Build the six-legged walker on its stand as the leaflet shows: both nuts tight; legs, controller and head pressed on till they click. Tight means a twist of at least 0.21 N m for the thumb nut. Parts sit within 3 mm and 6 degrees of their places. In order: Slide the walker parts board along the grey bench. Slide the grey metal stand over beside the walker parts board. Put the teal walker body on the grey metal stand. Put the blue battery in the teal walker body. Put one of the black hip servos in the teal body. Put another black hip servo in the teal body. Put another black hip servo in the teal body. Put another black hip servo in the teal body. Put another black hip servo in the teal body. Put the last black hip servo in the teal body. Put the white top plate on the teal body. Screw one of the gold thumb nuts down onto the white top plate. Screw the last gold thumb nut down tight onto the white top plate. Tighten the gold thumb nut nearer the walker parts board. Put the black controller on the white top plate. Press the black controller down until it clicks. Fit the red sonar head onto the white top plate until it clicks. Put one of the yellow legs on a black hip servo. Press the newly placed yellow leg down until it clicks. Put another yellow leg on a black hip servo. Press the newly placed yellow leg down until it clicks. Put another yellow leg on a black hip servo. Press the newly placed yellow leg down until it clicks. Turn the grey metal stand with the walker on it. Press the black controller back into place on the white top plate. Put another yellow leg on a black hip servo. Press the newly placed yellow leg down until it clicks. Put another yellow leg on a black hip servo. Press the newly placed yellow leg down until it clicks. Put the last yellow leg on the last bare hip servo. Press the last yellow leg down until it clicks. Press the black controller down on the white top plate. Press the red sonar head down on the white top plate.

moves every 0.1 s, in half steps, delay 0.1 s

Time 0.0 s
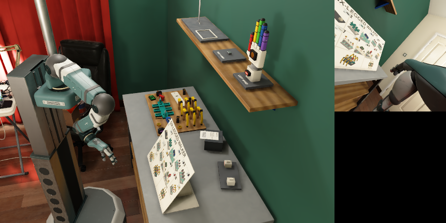C535 R428775527538588471563453439096t515488623i521606624m504606625e435679515

hold
E494500
E478501
E453502
E425503
E398503
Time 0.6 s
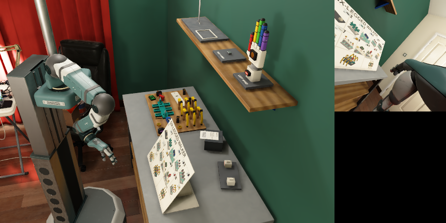C535 R428775527538588471563453439096t515488623i521606624m504606625e435679515

E374504
E355505
E339506
E330506
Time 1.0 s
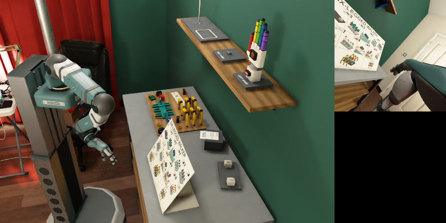C535 R428775527538588471563453439096t515488623i521606624m504606625e435679515

E326506
E328506
E336506
E349505
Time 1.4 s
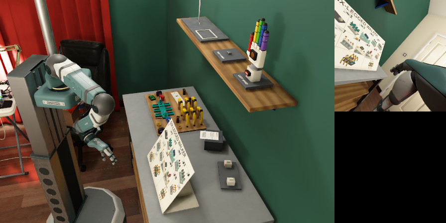C535 R428775527538588471563453439096t515488623i521606624m504606625e435679515

E368505
E391504
E418503
E448502
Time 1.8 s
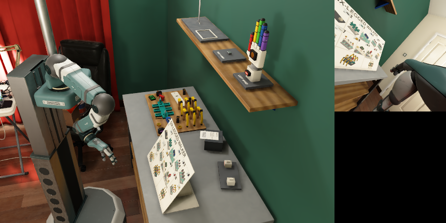C535 R428775527538588471563453439096t515488623i521606624m504606625e435679515

hold
hold
hold
hold
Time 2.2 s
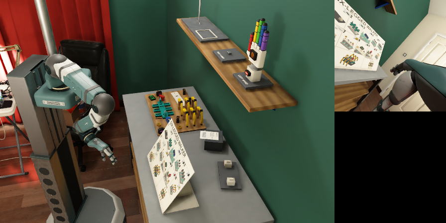C535 R428775527538588471563453439096t515488623i521606624m504606625e435679515

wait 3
E505500
E517500
E536501
E558502
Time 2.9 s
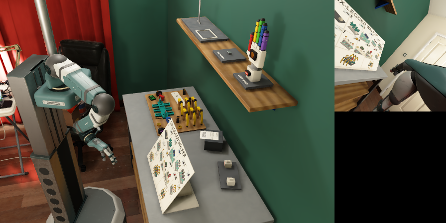C535 R428775527538588471563453439096t515488623i521606624m504606625e435679515

E580503
E602503
E622504
E640504
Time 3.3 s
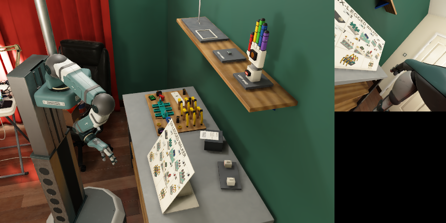C535 R428775527538588471563453439096t515488623i521606624m504606625e435679515

E655505
E667506
E677506
E683506
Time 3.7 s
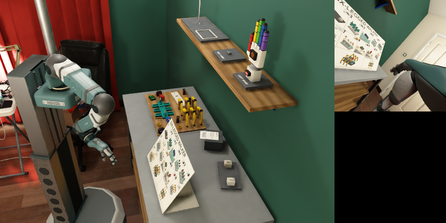C535 R428775527538588471563453439096t515488623i521606624m504606625e435679515

E687506
E687506
E683506
E677506
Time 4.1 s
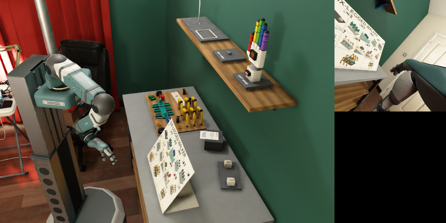C535 R428775527538588471563453439096t515488623i521606624m504606625e435679515

E667505
E655505
E640505
E622504
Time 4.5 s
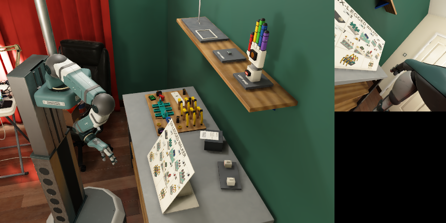C535 R428775527538588471563453439096t515488623i521606624m504606625e435679515

E602503
E580503
E558502
E534501
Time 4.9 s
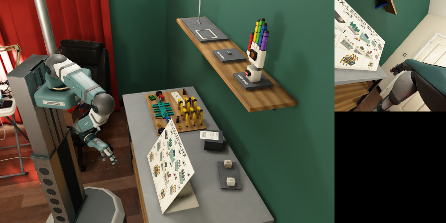C535 R428775527538588471563453439096t515488623i521606624m504606625e435679515

hold
hold
hold
hold
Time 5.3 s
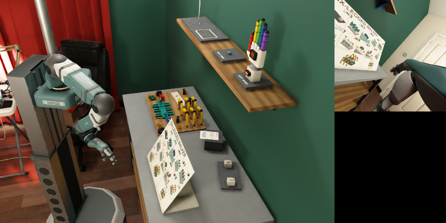C535 R428775527538588471563453439096t515488623i521606624m504606625e435679515

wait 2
R511506487504500505500
R521514475506502508500
R531522460509502513500
R539526449513502518500
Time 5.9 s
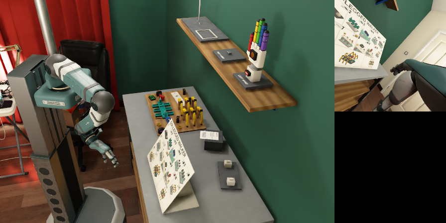C535 R431777523534590474565457437096t515488623i521606624m504606625e435675514

R547522436517504523500
R552514425519504523500
R551502423520504525500
R546488427520504525500
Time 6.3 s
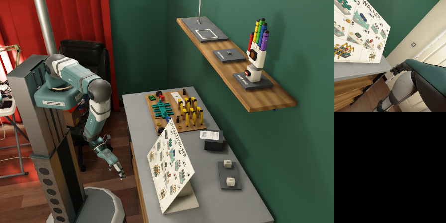C535 R441782509519597484568476431096t515488623i521606624m504606625e434659511

R536476437519502523500
R527472448516502518500
R517474463512502513500
R510480473510502510500
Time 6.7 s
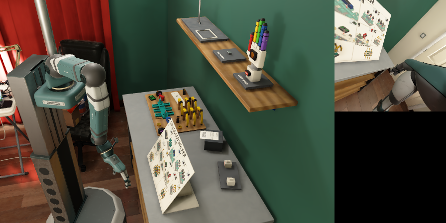C535 R448777497504600497569495428096t515488623i521606624m504606625e430640511

R505490484
hold
R500500500
hold
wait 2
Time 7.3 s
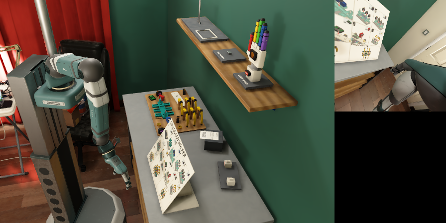C535 R449775495500600500568500427096t515488623i521606624m504606625e428635511

hold
Re498498501
Re497498502
R500498500e496498505
Re496498505
Re496498505
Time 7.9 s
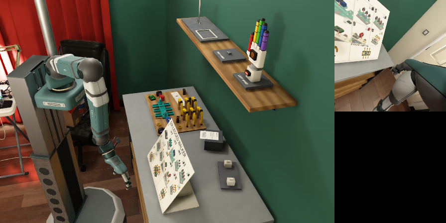C535 R449775495500600500568500427096t515488623i521606624m504606625e428635511

Re495498506
Re493498508
Re491498509
Re491498509
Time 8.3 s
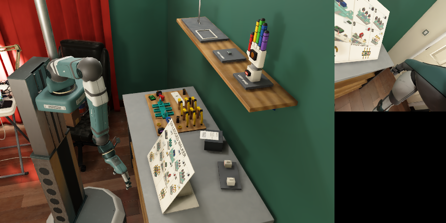C535 R449775495501600500568500427096t515488623i521606624m504606625e426635513

Re490498510
Re488498511
Re488498514
R500498500e486498515
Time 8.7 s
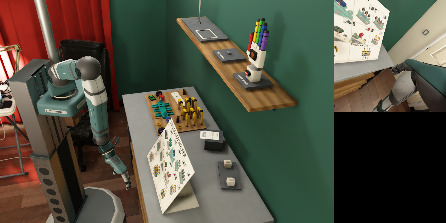C535 R449775495500600500568500427096t515488623i521606624m504606625e424635515

Re485500516
Re483500517
R500500500e481502519
Re481502521
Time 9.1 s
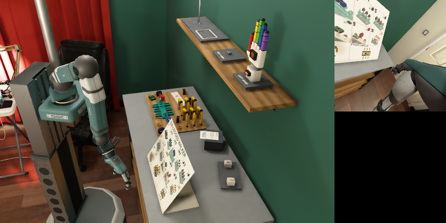C535 R449775495500600500568500427096t515488623i521606624m504606625e421635518

Re479502523
Re478504524
Re476504525
Re476506525
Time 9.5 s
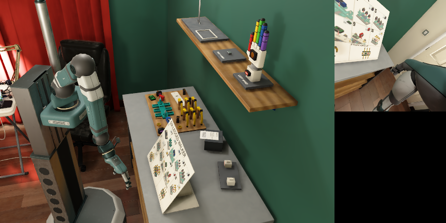C535 R449775495501600500568499427096t515488623i521606624m504606625e417636523

Re476506525
Re476508525
Re474508526
Re473510527
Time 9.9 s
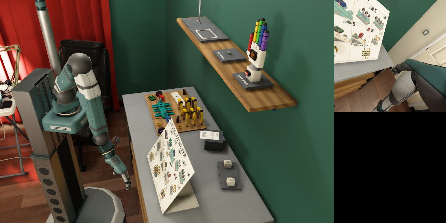C535 R449775495500600500568500427096t515488623i521606624m504606625e412637528

Re474512529
Re474512529
Re474514529
Re472516530
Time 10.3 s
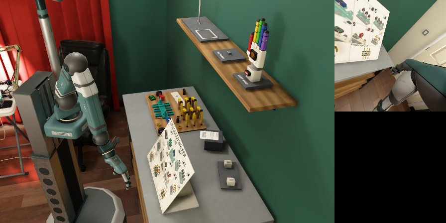C535 R449775495501600500568500427096t515488623i521606624m504606625e406639534

Re471518531
Re471520531
Re471520531
Re472522530
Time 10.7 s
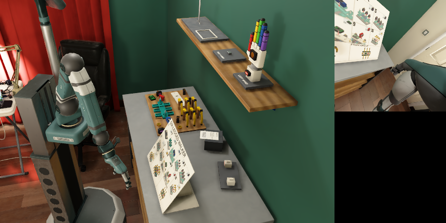C535 R449775495501600500568499427096t515488623i521606624m504606625e400643541

Re472522530
Re472524530
Re472526530
Re474528529
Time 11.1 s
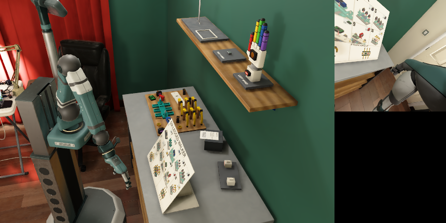C535 R449775495500600500568500427096t515488623i521606624m504606625e394648547

Re476526525
Re479524523
Re483522517
R500502500e486520515
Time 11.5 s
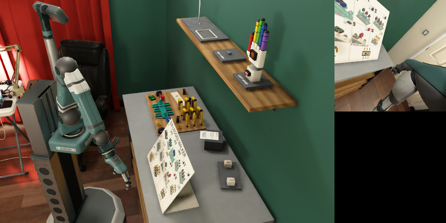C535 R449775495501600500568500427096t515488623i521606624m504606625e388653553

Re488518514
Re488516511
Re490514510
Re491512509
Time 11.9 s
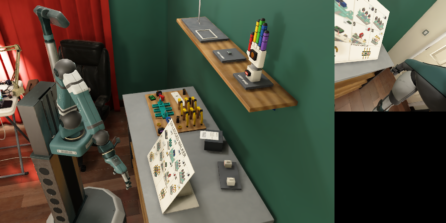C535 R449775495500600500568500427096t515488623i521606624m504606625e385657556

R500502500
Re496508505
hold
hold
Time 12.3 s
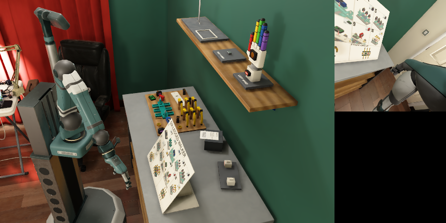C535 R449775495500600500568500427096t515488623i521606624m504606625e384659558

hold
hold
hold
Rt500496499i500505498m500502499
Rt500488495i500514493m500509495
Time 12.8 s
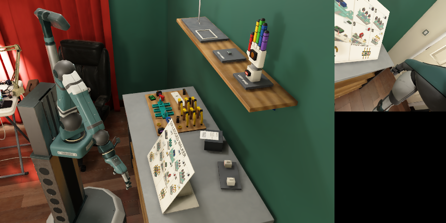C535 R449775495500600500568500427096t515488623i521606624m504606625e384660558

Rt499482489i500519487m500516490
Rt501481487i500518487m500516489
Rt504486488i500513489m500515488
Ri500507493m500510492
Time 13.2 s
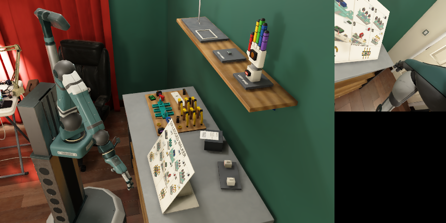C535 R449775495500600500568500427096t515468611i521625612m504623615e384660558

Rt502497496
Rt497499498
B500500501
B497500507
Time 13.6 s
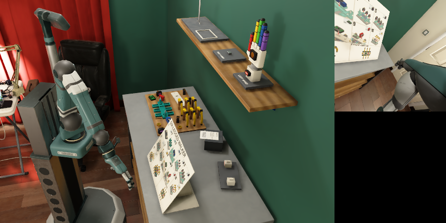C535 R449775495500600500569500427096t517463606i521630607m504630609e384660558

Rt499500500 B491500517
B484500529
B479499540
B474499550
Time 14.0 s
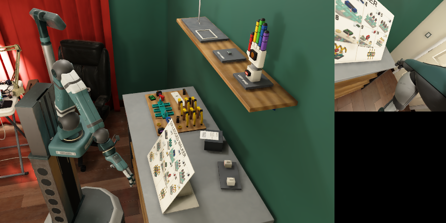C535 R449775501500600500573500431096t515464606i521630607m504631609e381660560

R501500502500498500500 B470498558
B466498565
B462498571
R500500500 B460497575
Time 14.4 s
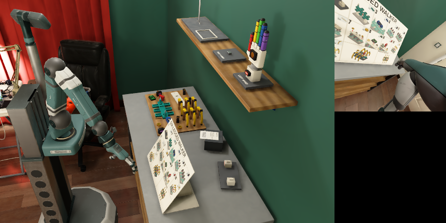C535 R447775520500600500584500446096t515464606i521630607m504631609e370660565

B459497580
B459497579
B459497578
B460497575
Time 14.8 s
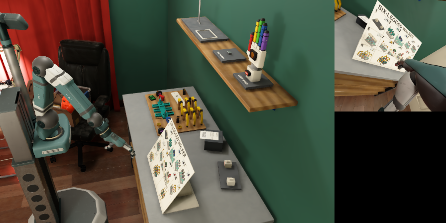C535 R439775543500600500595500468096t515464606i521630607m504631609e354660569

B462497571
B466498565
B470498557
B474498548
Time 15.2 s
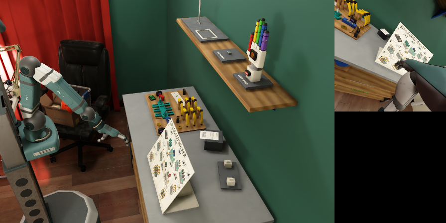C535 R427775561500600500599500488096t515464606i521630607m504631609e339660569

B479499539
R500500498 B485499526
B491499516
B498499508
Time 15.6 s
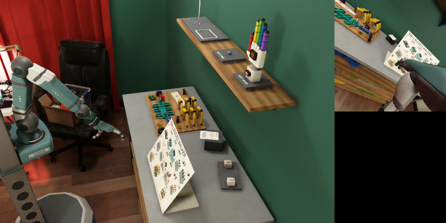C535 R420775569500600500600500498096t515464606i521630607m504631609e330660568

R500500500500500500500 B508499509
B518500518
B529500531
B539501541
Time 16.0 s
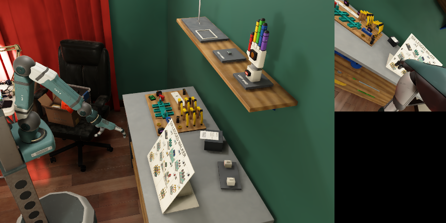C535 R423775576500600500600500501096t515464606i521630607m504631609e332660570

R502500502 B548502550
B556503557
B562503561
B565504564
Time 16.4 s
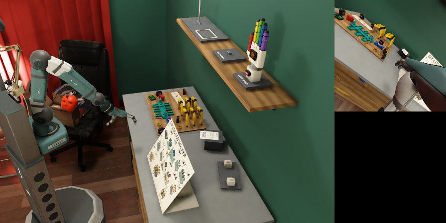C535 R436775608500600500599500516096t515464606i521630607m504631609e345660587

B567504567
B568504567
B566504564
B562504561
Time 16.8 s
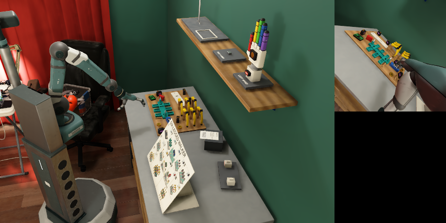C535 R446775652500600500594500535096t515464606i521630607m504631609e360660614

B556504555
B549503546
B540502536
B530502527
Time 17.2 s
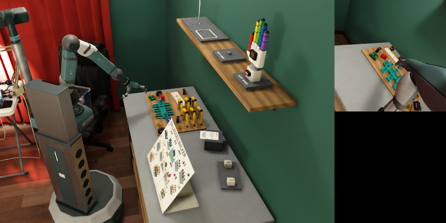C535 R447775689500600500587500549096t515464606i521630607m504631609e369660639

B519501517
R500500497 B508501506
hold
hold
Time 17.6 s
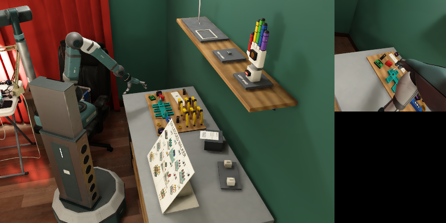C535 R447776699500600500585500553096t515464606i521630607m504631609e371660648

hold
hold
hold
hold
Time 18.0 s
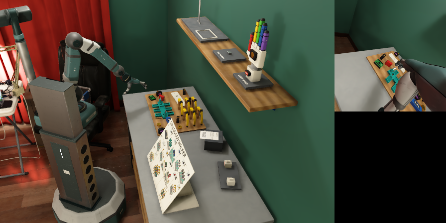C535 R446776699500600500585500552096t515464606i521630607m504631609e371660648

B500500500 E496499
E482497
E460494
E434490
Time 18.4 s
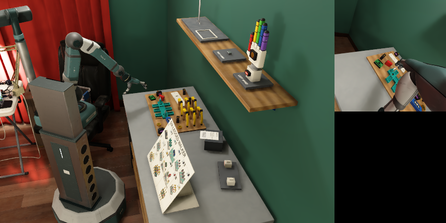C535 R446776699500600500585500553096t515464606i521630607m504631609e371660648

E409485
E385481
E364478
E346475
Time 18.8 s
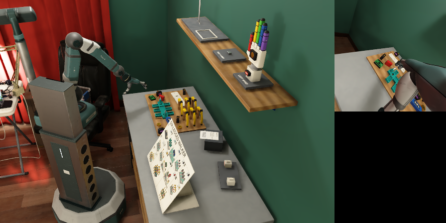C535 R446776699500600500585500553096t515464606i521630607m504631609e371660648

E333473
E324471
E320471
E321471
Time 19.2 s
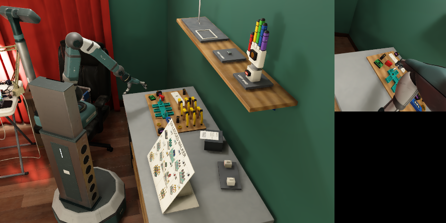C535 R446776699500600500585500552096t515464606i521630607m504631609e371660648

E327472
E337473
E352476
E370479
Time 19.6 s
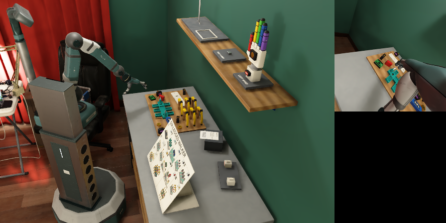C535 R446776699500600500585500552096t515464606i521630607m504631609e371660648

E392482
E417486
E444491
hold
